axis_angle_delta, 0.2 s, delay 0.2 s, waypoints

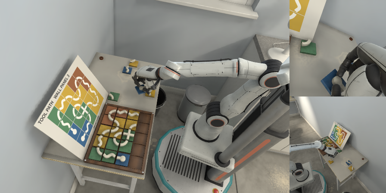R 515 8 63, 7 -4 -100, 93 -35 8, 9, tips 24 44 154, 25 86 157, 9 64 89, -14 60 80, -31 60 72. Base. Camera 312 756 930, 14 -62 -77, -93 -35 11

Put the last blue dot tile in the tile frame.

position: -3.8 11.4 -0.2; rotation: 0.07 0.05 1.00 17.3; gripper: 0.0; thumb: 0.2 0.7 -0.2; index: 0.1 -0.7 -0.3; middle: 0.0 -0.1 0.0; ring: 0.0 0.0 0.0; little: 0.1 -0.1 0.1
base: 0.0 0.0 0.0
